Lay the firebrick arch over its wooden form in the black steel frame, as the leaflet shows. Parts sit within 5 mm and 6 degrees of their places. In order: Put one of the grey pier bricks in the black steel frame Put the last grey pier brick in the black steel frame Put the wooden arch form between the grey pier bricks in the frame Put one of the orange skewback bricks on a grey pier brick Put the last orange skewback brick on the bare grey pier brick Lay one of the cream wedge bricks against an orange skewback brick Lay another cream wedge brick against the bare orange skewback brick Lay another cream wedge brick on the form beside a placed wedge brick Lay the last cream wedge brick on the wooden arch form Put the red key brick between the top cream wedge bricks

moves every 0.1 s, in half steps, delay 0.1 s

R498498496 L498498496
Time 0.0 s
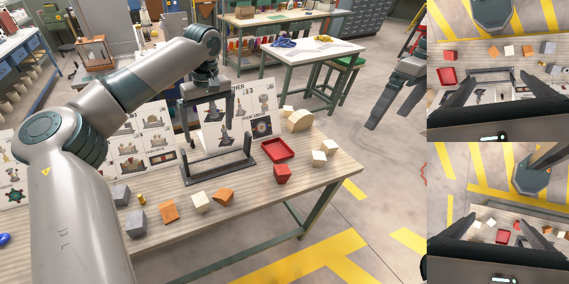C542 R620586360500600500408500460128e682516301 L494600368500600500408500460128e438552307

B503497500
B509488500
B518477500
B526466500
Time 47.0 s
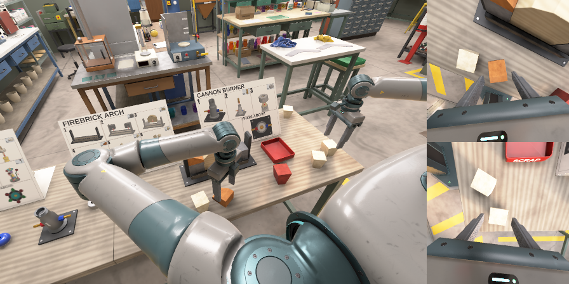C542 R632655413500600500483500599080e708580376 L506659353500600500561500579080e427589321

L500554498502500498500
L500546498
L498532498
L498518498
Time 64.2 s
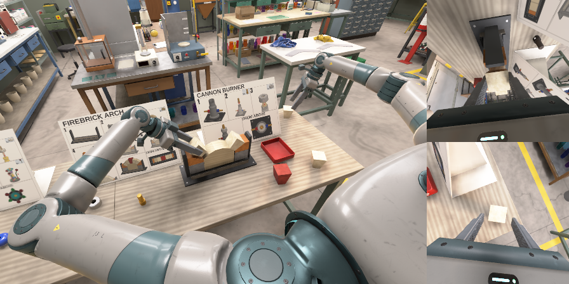C542 R609653491466594507520500598080e666588407 L481636390566572523467500594056e414596292

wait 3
R498496496
hold
R498496496
hold
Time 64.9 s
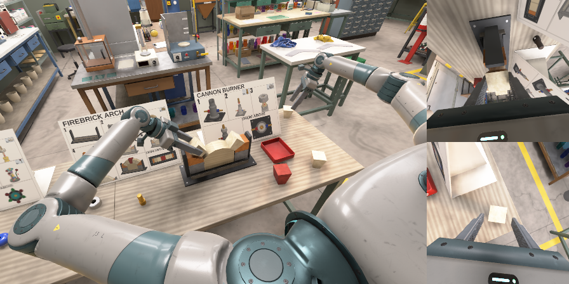C542 R609653491466594507520500598080e666588407 L481636390566572523467500594056e414596292

hold
R492514498 L504508498
R486530498500502500500 L506516500
R478548498 L506522500502502500500
R478556500 L506520502
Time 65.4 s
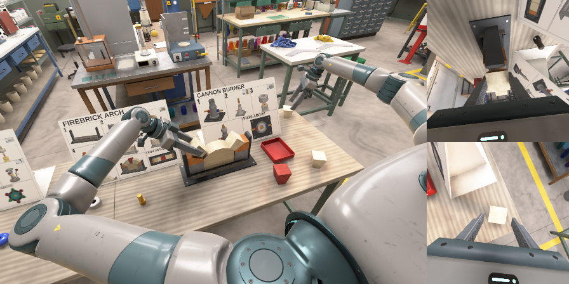C542 R608656491466594507520500598080e664590408 L482638390565572523467500594056e415597293

R480554502 L506516500
R484546502 L506512500
R488532500 L504508498
hold
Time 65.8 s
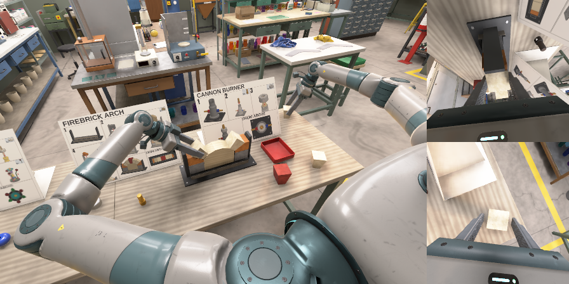C542 R605664492466594507521500598080e661593408 L482640391566572523467499595056e415598293

hold
hold
hold
R500498496500500500460
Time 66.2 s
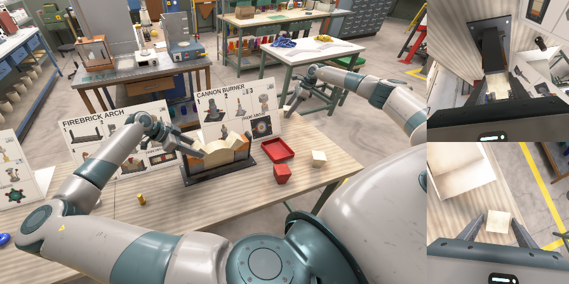C542 R604666492466594507521500598080e661594408 L482641391566572523467499594056e415599293

R500498496500500500460 L502500498500500500500
R500498496500500500460
R500498498500500500490
R500498498500500500490
R500498498500500500490
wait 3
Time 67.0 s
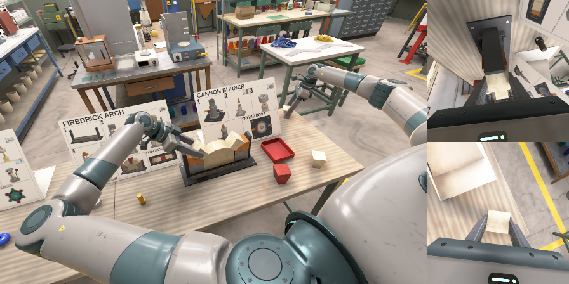C542 R604666492466594507521500598056e660594409 L482641391566572523467499594056e415599293

hold
L500498498
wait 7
R500478498 L500500498500500500524
R498454496 L498498498
R494416488500496498500 L486484492
R490388476500494496500 L470466486500500502500
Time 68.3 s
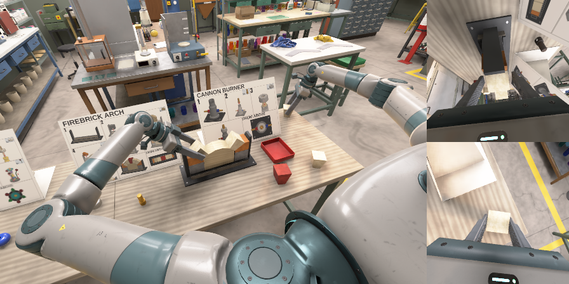C542 R604662492467594507521500598056e661592409 L482641391566572523467500594080e415599293

R482376454502490494500 L446444478496500514500
R473380432500488492500 L430432471492500524500
R461396408500488492500 L430428471490500530500
R455412392500488492500 L434434474490500532500
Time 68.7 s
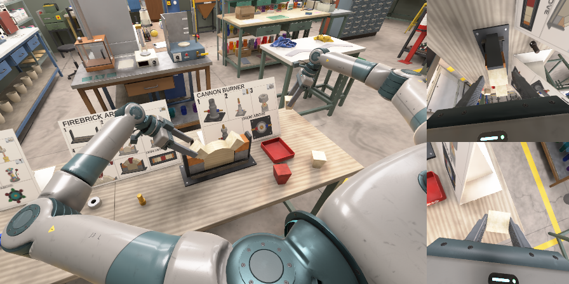C542 R601645485470595506516498599056e665585408 L474633388560577522467499594080e414594291

R449428380500488492500 L428442471488500532500
R445440374498488492500 L416450467488500534500e496438504
R443452368498488492500 L392464459486500538500
R439460366498486492500 L374476453486500542500
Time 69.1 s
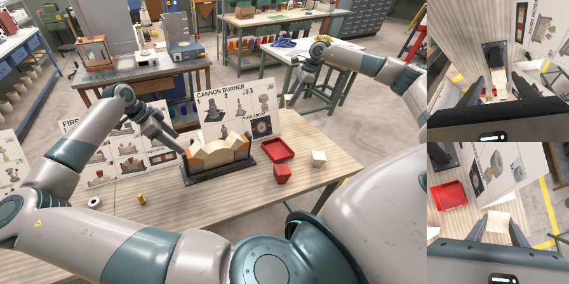C542 R593634467474596505510497599056e672580405 L462624383546587516467499594080e412584291

R437466366498486492500e494480504 L358488447484500546500
R433470367498486492500 L350498443484500548500
R427472371498488492500 L350508443482500548500
R421472373498488492500 L356516443484500548500
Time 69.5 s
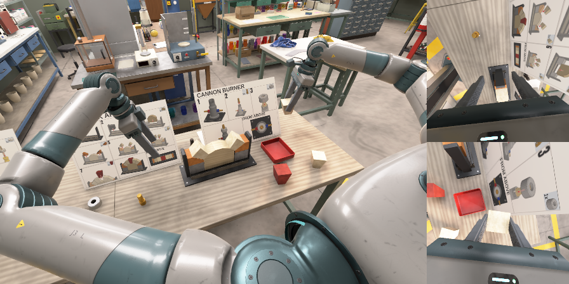C542 R581628444479598504502497600056e672576405 L437622374520598508467499595080e411576287

R413472381500488492500 L382520453486500540500
R409470387500488492500 L410520465490500532500
R401470393500486492500e400476535 L448514480494500520500
R395470399498488490500e386468535
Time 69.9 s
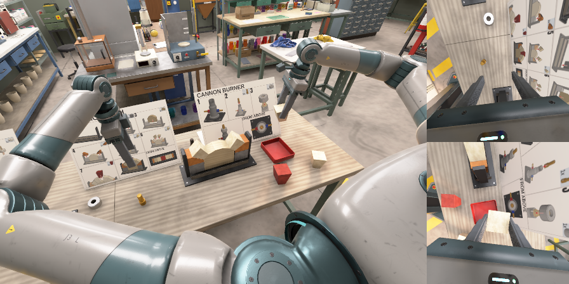C542 R567624426483599503495496600056e661573410 L421625368502600501467500595080e410575284

R389470407498488492500 Le502494508
R385470415500488492500
R379470425500488492500
R375470431500488492500 L502498498
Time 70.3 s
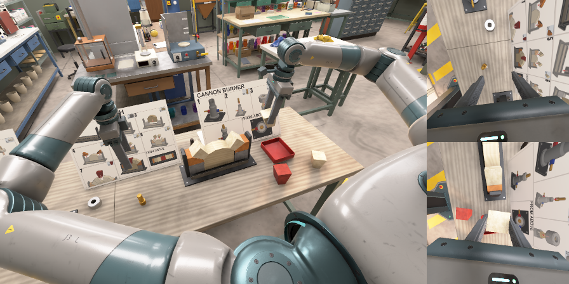C542 R551620414488599501489497599056e646569414 L420626368500600500467500594080e410575284

R370472439500488492500
R368474447502488492500
R366476451502486492500
R366476455502486492500
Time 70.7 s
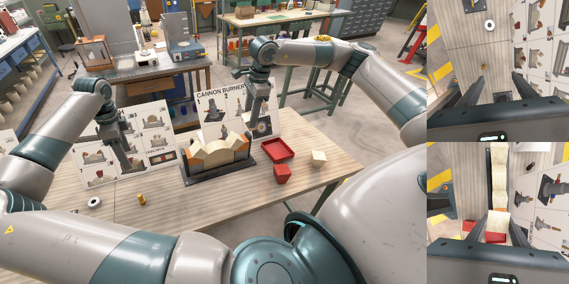C542 R527616404494600501481498598056e615563415 L419626368500600501467499595080e410575284

R364482457502488494500
R364490461502488494500
R364504461502488494500
R368520463502488494500
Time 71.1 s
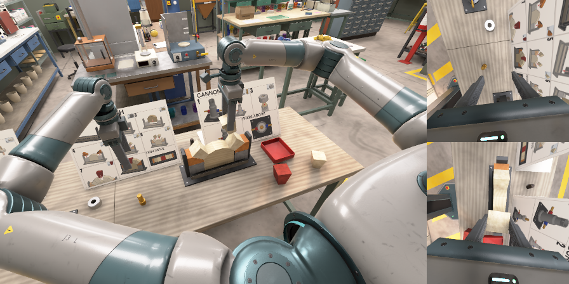C542 R508614398498600501475499597056e596561411 L419626368500600501467499595080e410575284

R390546467502488494500
R420566473502490494500
R454574484502492496500
R480568492500494498500
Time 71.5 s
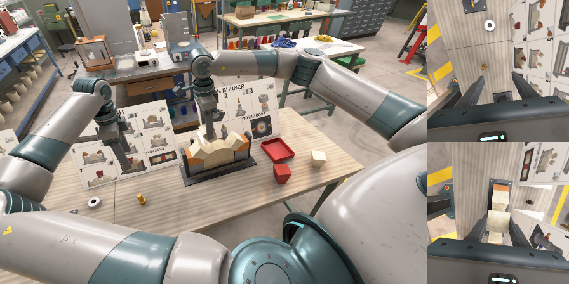C542 R490622393502600501469500595056e575563403 L419626368500600501467499594080e410575284

R496546498
hold
hold
hold
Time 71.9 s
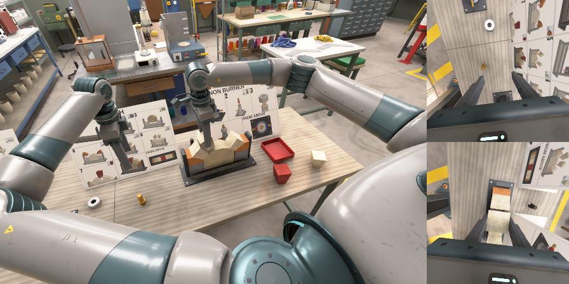C542 R489630393503600501467500595056e572568402 L420626368500600501467500595080e410575284

hold
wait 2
R504498500
R508498500
L506498498
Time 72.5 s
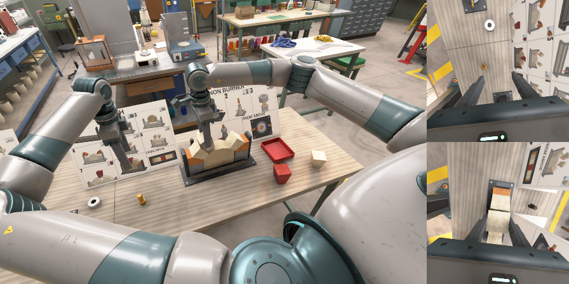C542 R489630392503600501467500595056e571568402 L420626368500600501467499594080e410575284

R508496500
hold
R504496500
L502496500
hold
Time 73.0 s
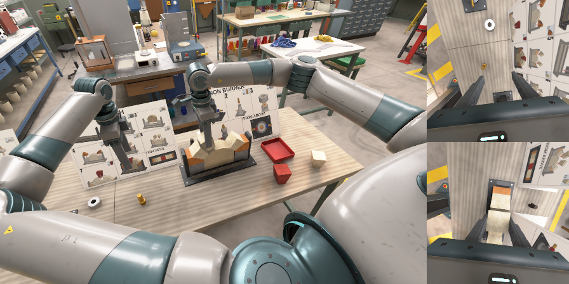C542 R489630393503600501467500595056e572568402 L420626368500600501467499595080e410575284

R502500498
R502508498500498498500
R502516498
R502520500
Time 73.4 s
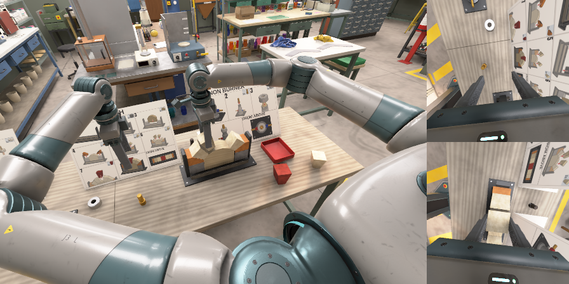C542 R489631393504600501467500594056e572569402 L420626368500600501467499594080e410575285

R500520500502500500500
R502516500
R504512500
R504506498
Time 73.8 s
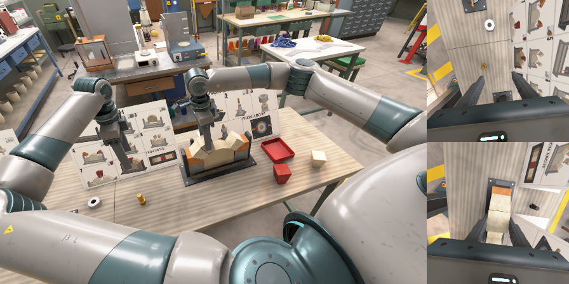C542 R489634393504600502467500594056e571570402 L420626368500600501467499594080e410575285

hold
hold
R502500498500500500524
hold
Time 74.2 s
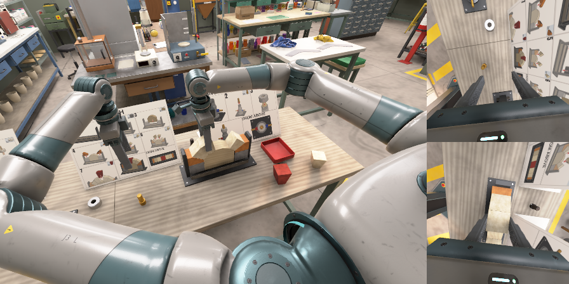C542 R489635393504600502467500594073e571571402 L420626368500600501467499595080e410575285

hold
R504498500
R504490500
R504470498
R504444498
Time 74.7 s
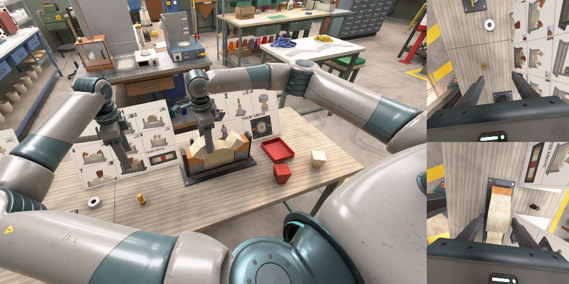C542 R489634393504600502467500594080e571570402 L420626368500600501467499594080e410575285

R510418500500504498500
R524406504500506496500
R554414510500510494500
R588436519500512492500e558450522
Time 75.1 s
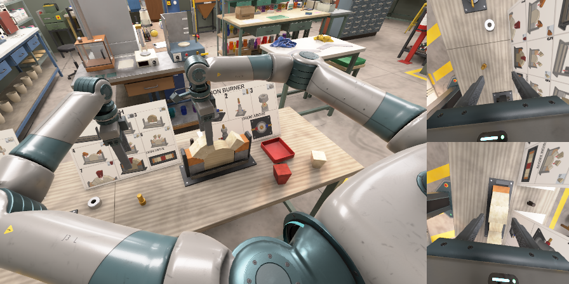C542 R492621394505600502469500595080e573563402 L420626368500600501467499595080e410575285

R620466525500514492500e590448535
R640494531500516490500e608464541
R650518533500518490500
R652532531500518488500
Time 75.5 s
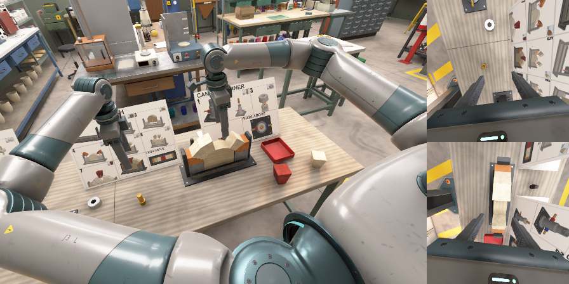C542 R508618398509600502476500597080e584557406 L420626368500600501467499595080e410575285

R652542527500518488500
R652544521500518488500
R652546517500518488500
R652546511498518488500
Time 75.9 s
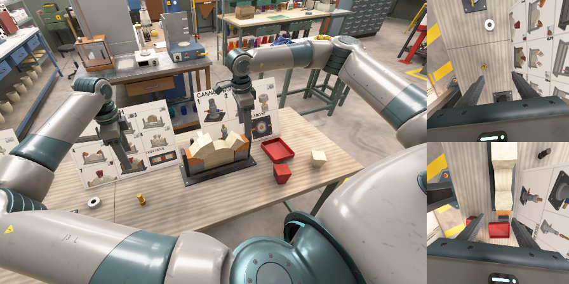C542 R535625403515599501487501599080e609559413 L420626368500600501467500594080e410575284

R652546507498518488500
R654546501498518488500
R654546495500518488500e616520501
R652544489500518488500
